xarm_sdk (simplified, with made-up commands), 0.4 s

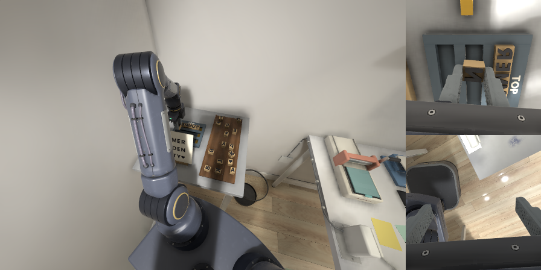R 296 -419 1235, 0 0 -100, 0 -100 0, 110. L 395 477 872, 0 -1 -100, 96 29 0, 27. Base. Head 36 52. Camera 32 45 1483, 50 36 -79, 59 -81 0
right.set_servo_cartesian([296.3, -419.2, 1234.6, -179.9, 0.1, 0.0])
right.set_gripper_position(850)
left.set_servo_cartesian([394.6, 476.8, 872.2, -179.8, 0.3, 106.9])
left.set_gripper_position(209)
base.move(0.0, 0.0, 0.0)
head.move(36.1, 51.9)

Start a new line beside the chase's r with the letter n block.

right.set_servo_cartesian([296.3, -419.3, 1234.5, -179.9, 0.1, 0.0])
left.set_servo_cartesian([391.4, 489.6, 851.4, -179.8, 0.2, 111.9])
left.set_gripper_position(171)
base.move(0.1, 0.0, 0.0)
head.move(36.0, 51.9)
